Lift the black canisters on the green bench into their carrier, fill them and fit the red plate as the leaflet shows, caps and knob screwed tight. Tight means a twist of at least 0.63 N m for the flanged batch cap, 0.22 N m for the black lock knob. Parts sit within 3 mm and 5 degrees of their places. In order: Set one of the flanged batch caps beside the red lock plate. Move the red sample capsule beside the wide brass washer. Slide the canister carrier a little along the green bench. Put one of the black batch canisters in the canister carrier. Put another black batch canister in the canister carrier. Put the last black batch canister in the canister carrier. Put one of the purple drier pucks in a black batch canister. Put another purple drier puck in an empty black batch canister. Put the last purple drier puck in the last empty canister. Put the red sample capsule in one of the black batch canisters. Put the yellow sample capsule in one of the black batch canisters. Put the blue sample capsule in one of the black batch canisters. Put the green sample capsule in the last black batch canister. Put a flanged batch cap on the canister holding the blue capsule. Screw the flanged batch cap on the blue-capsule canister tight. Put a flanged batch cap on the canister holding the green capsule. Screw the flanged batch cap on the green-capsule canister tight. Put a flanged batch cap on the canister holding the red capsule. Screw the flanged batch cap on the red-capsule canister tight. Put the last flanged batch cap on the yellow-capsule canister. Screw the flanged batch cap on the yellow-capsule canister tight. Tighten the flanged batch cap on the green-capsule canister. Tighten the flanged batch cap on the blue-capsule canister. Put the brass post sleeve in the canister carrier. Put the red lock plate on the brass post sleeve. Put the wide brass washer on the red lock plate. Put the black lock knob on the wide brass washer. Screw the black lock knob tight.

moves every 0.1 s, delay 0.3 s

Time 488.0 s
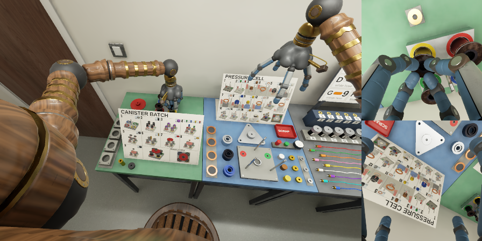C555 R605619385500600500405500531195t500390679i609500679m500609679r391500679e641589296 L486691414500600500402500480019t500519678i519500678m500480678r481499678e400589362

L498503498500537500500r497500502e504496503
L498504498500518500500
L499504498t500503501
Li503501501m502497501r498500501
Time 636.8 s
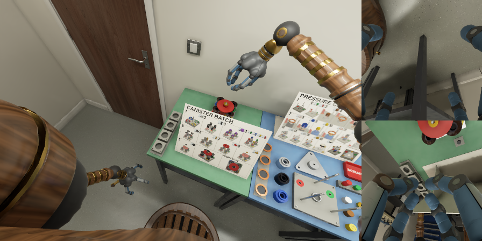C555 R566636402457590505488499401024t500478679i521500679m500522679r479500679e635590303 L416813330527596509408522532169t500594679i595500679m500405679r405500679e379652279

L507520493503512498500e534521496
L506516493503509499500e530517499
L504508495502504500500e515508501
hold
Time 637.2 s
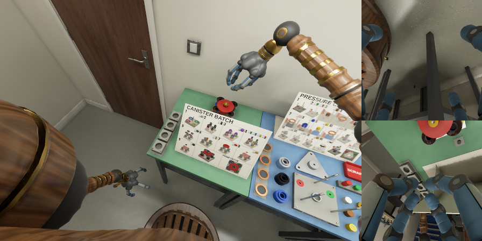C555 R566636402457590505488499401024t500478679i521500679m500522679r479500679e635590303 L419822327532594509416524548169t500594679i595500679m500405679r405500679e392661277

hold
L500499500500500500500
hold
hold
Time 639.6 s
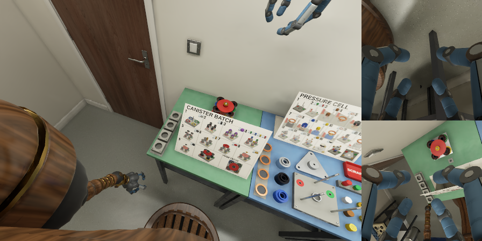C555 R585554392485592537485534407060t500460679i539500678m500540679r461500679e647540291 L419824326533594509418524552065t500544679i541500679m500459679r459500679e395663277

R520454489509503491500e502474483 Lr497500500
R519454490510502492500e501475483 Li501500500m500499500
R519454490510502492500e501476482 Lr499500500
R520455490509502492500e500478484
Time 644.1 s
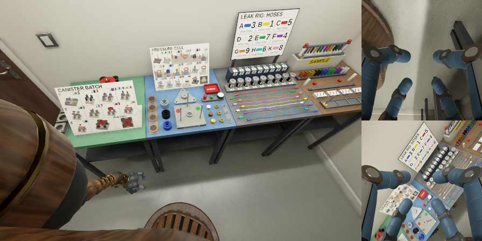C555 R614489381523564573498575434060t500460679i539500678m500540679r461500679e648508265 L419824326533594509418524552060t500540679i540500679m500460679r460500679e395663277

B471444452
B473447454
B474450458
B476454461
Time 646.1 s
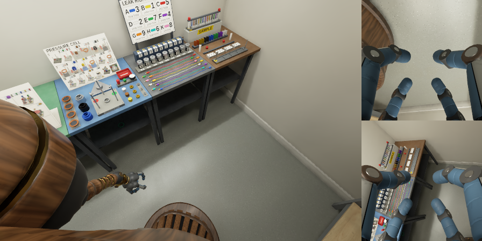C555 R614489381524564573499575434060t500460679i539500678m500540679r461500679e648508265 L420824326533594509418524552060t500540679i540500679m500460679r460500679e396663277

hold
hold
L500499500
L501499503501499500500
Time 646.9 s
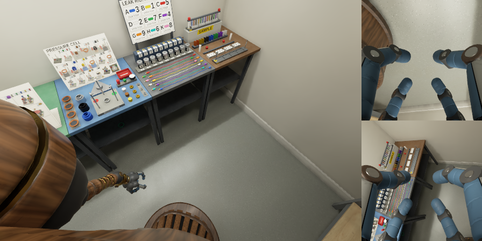C555 R614489381524564573499575434060t500460679i539500678m500540679r461500679e648508265 L420824328533594510417524550060t500540679i540500679m500460679r460500679e396663278

L504497518503493500500
L504496521503491500500
L505496523503490500500e508503502
L506496525504489499500e510504501
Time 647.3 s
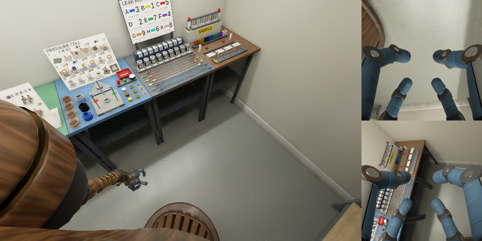C555 R614489381524564573499575434060t500460679i539500678m500540679r461500679e648508265 L421823335532594516412523543060t500540679i540500679m500460679r460500679e397663279

L505494527504487499500e508504502
L505493530504486498500e508503503
L505492532505485498500e509504503
L504491533506484498500
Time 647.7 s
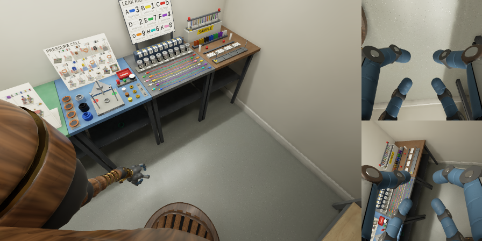C555 R614489381524564573499575434060t500460679i539500678m500540679r461500679e648508265 L423821347529592525407522528060t500540679i540500679m500460679r460500679e400665280

L504490534506483497500
L504488535506482496500
L503486536507481495500
L501485536507480495500e514505501
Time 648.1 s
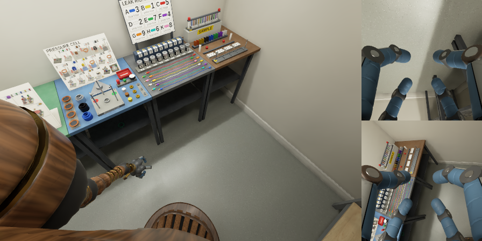C555 R614489381524564573499575434060t500460679i539500678m500540679r461500679e648508265 L425818362525589538403525506060t500540679i540500679m500460679r460500679e404666281

L500484535507479494500e515505501
L499483535508478493500e514505502
L497482534509477492500e514505502
L495480533509477491500e514504501
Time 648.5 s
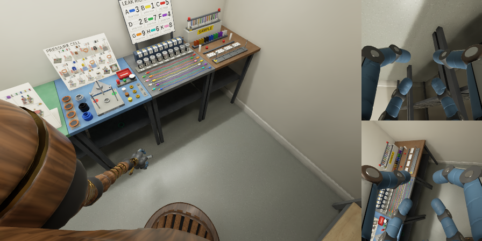C555 R614489381524564573499575434060t500460679i539500678m500540679r461500679e648508265 L426811379519583553408534480060t500540679i540500679m500460679r460500679e408667283

L494479530509477491500e514504501
L492478528510476490500e514504500
L489478526511476488500e515504500
L488477524511476488500e515504500
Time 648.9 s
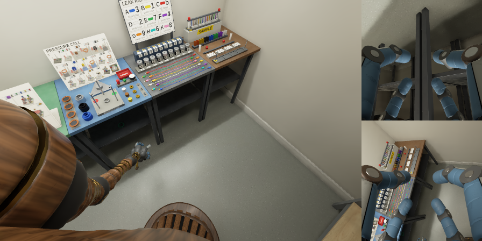C555 R614489381524564573499575434060t500460679i539500678m500540679r461500679e648508265 L424803395509574567426550455060t500540679i540500679m500460679r460500679e414669283

L486476521512474486500e515504500
L483477516513475486500e515503500
L482477513513477486500e515503500
L480478509514477486500e514503499
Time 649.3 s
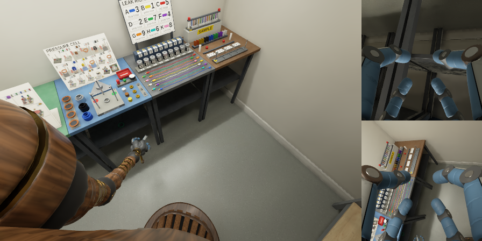C555 R614489381524564573499575434060t500460679i539500678m500540679r461500679e648508265 L417793406495562578457569442060t500540679i540500679m500460679r460500679e420671283

L479479505514477486500e514503499
L478480501514478486500e514503499
L477482497515480486500e512502499
L478484495515482486500e511502499
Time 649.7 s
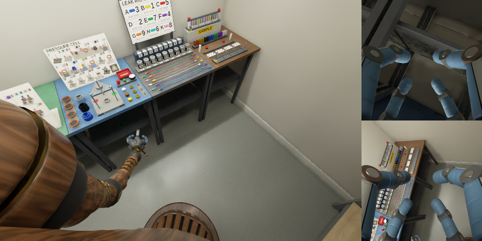C555 R614489381524564573499575434060t500460679i539500678m500540679r461500679e648508265 L408784411478549584494586449060t500540679i540500679m500460679r460500679e426672281

L478484493514484487500e510502498
L480486491514485488500e509501498
L480488490513487488500e507501499
L482490490512490488500e506501499
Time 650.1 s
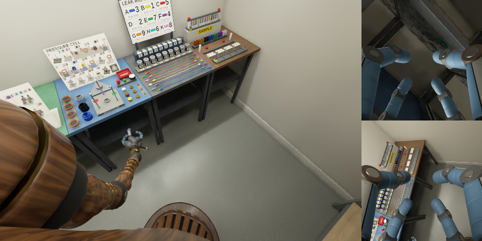C555 R614489381524564573499575434060t500460679i539500678m500540679r461500679e648508265 L398776410464537585526592471060t500540679i540500679m500460679r460500679e431673279

L482490490512491489500e504500499
L484493489511492489500e504501499
L484494488511493489500e504501499
L485495487511494489500e503500499
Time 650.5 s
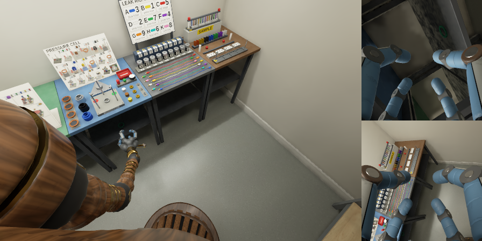C555 R614489381524564573498575434060t500460679i539500678m500540679r461500679e648508265 L389772406456529585546589494060t500540679i540500679m500460679r460500679e435674278

L486496486510494489500
L486498485509494489500
L486499484509495490500
L487499484509496490500
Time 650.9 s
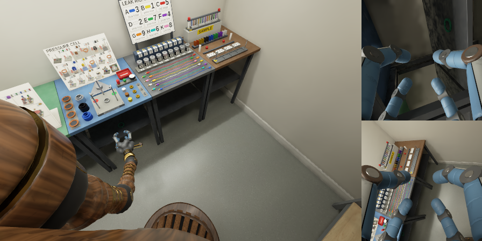C555 R614489381524564573499575434060t500460679i539500678m500540679r461500679e648508265 L383770401452524584561578512060t500540679i540500679m500460679r460500679e437674276

L488499483508496490500
L489501483508496491500
L490502482508497491500
L490502482507497491500
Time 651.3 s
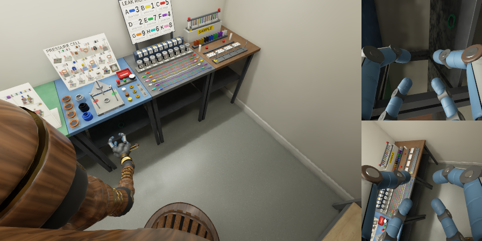C555 R614489381524564573499575434060t500460679i539500678m500540679r461500679e648508265 L377770394450521584571565526060t500540679i540500679m500460679r460500679e438675273

L491503482506497491500
L492503483505498491500
L493503484505499492500
L495504486504499492500
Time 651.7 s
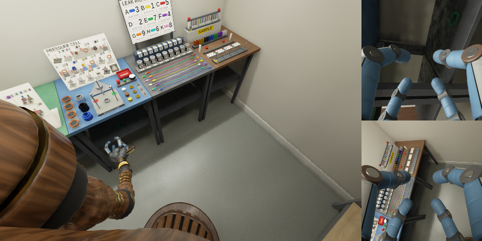C555 R614489381524564573499575434060t500460679i539500678m500540679r461500679e648508265 L373771387449519584578551536060t500540679i540500679m500460679r460500679e439675272

L496504488503500493500
L498505491503501493500
L499505494502501494500
L501505496500502495500
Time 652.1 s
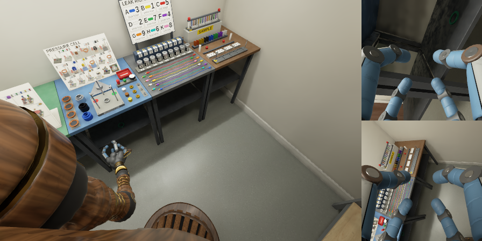C555 R614489381524564573498575434060t500460679i539500678m500540679r461500679e648508265 L371773381451520585583539539060t500540679i540500679m500460679r460500679e440675270

L502506498499503495500
L503505500499503496500
L504505502499503497500
L504505502499503497500
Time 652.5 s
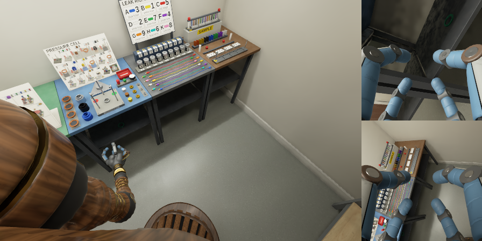C555 R614489381524564573498575434060t500460679i539500678m500540679r461500679e648508265 L371776379455524586588531537060t500540679i540500679m500460679r460500679e440675270

L503504502498503498500
L503504501498502498500
L503503501499502498500
L502502501499502499500
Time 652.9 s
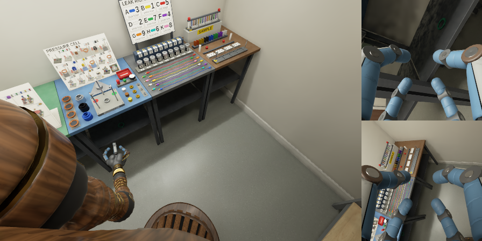C555 R614489381524564573499575434060t500460679i539500678m500540679r461500679e648508265 L373778380460527588590528533060t500540679i540500679m500460679r460500679e438675270

L501502500499501499500
L501501500499501499500
hold
hold
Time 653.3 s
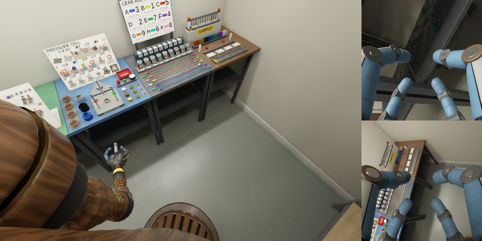C555 R614489381524564573498575434060t500460679i539500678m500540679r461500679e648508265 L374780381462529588592526530060t500540679i540500679m500460679r460500679e438675271

L500500499
R499500498 L500501499
R499503498e500505502 L500503499e499504501
R499507498e499509502 L499507499e500509500
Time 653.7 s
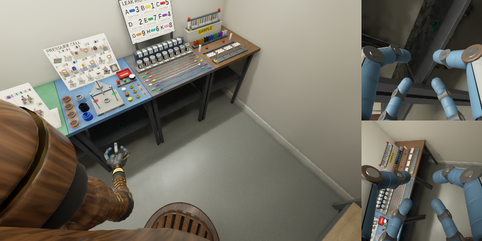C555 R614489381524564573498575434060t500460679i539500678m500540679r461500679e648508265 L374780381463530588592526530060t500540679i540500679m500460679r460500679e438675270

R499510499e499512502 L499510499e500512500
R499513499e499514502 L500513500e500514500
R499516498e499517501 L500516500e500517500
R500518498e500520501 L499519499e499520501
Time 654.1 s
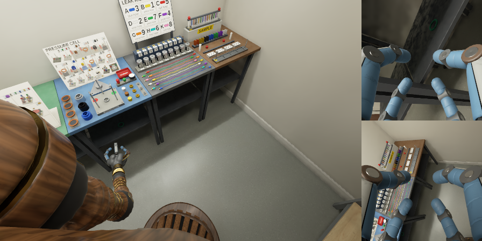C555 R614489381524564573498575434060t500460679i539500678m500540679r461500679e648508266 L374780381463530588592526529060t500540679i540500679m500460679r460500679e438675271

R500521498e500522502 L500521499e496520502
R499524499e501524502 L500524499e492519505
R499524499e501523502 L499524499e492519506
R499520498e500521502 L500520500e498520502
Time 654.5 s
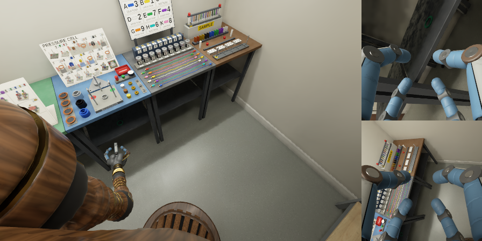C555 R614490381524564573498575434060t500460679i539500678m500540679r461500679e648508265 L375781381463530588592526529060t500540679i540500679m500460679r460500679e437675271

R499519498e500521502 L500519499e499520501
R499518498e499519502 L500518499e500519500
R499518498e499519502 L500518500e500519500
R499519499e499520502 L500519499e499520501
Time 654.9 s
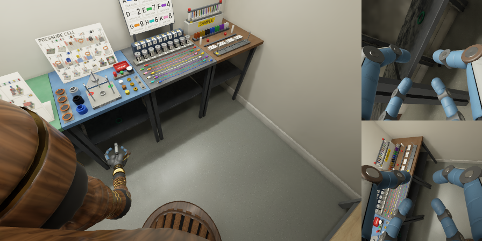C555 R614491381524564573499575434060t500460679i539500678m500540679r461500679e649509265 L374782381463530588592526530060t500540679i540500679m500460679r460500679e435675272

R499518499e499520502 L500519499e500520501
R500519499e500521502 L500519500e499520501
R500518498e500520502 L500519500e500520500
R499518498e499520501 L499518499e502520499
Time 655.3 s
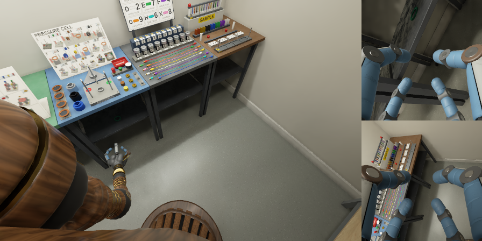C555 R614491381524564573498575434060t500460679i539500678m500540679r461500679e649509265 L374782381463530588592526530060t500540679i540500679m500460679r460500679e435675272

R499519498e500520501 L500519499e500520501
R499519498e500521502 L500519499e498519501
R499519499e500520502 L500519500e499519501
R499518499e499520502 L499519499e500520500
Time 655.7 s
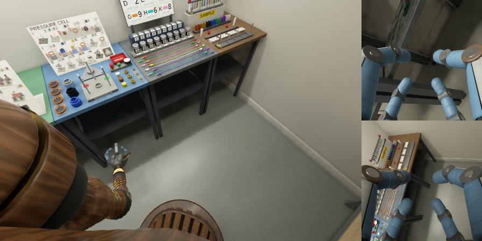C555 R614491381524564573499575434060t500460679i539500678m500540679r461500679e649509265 L374782381463530588592526530060t500540679i540500679m500460679r460500679e435675272

R500518499e499520502 L500518500e501520499
R499518498e499520501 L499518499e501520499
R499520498e500521501 L500520499e498520502
R499520498e500521502 L500520499e498520502
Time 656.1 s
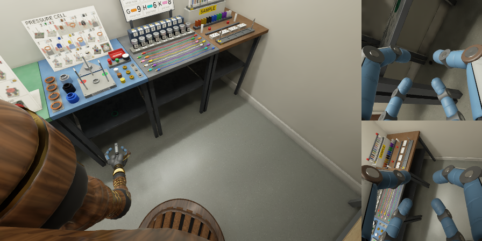C555 R614491381524564573498575434060t500460679i539500678m500540679r461500679e649509266 L374782381463530588592526530060t500540679i540500679m500460679r460500679e435675272

R500519499e500521502 L500519500e500520500
R500518499e499520502 L500518500e501520499
R499518499e499519501 L500518499e501520500
R499518498e499519501 L500518499e501520500
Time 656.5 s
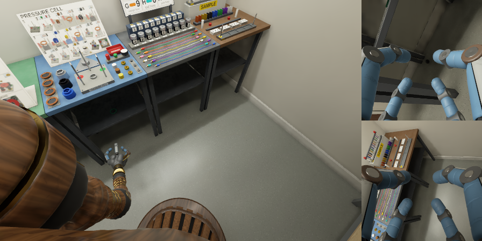C555 R614491381524564573499575434060t500460679i539500678m500540679r461500679e649509265 L374782381463530588592526529060t500540679i540500679m500460679r460500679e435675272

R499519498e500521502 L500519500e499520501
R499518499e500521502 L499519500e499520500
R499519499e499520502 L500519500e500520500
R499520498e500521501 L500520499e499520501
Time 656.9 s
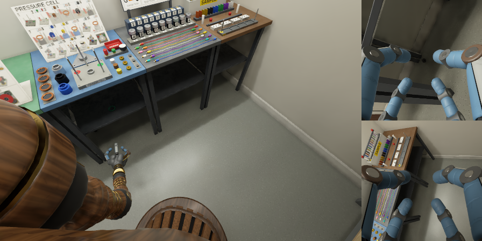C555 R614491381524564573498575434060t500460679i539500678m500540679r461500679e649509266 L374782381463530588592526530060t500540679i540500679m500460679r460500679e435675272

R500520498e500521501 L501520500e499520501
R500519499e500521502 L499519499e500520500
R499518499e499520502 L500518499e501520500
R499519499e500520501 L500519499e499519501
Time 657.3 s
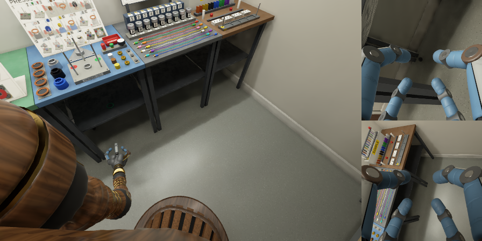C555 R614491381524564573499575434060t500460679i539500678m500540679r461500679e649509265 L374782381463530588592526530060t500540679i540500679m500460679r460500679e435675272

R499518498e500520501 L500518500e499519500
R500518498e499520502 L500518500e500519500
R500518499e499520502 L500519499e500520501
R499518499e499520501 L500519500e500520500
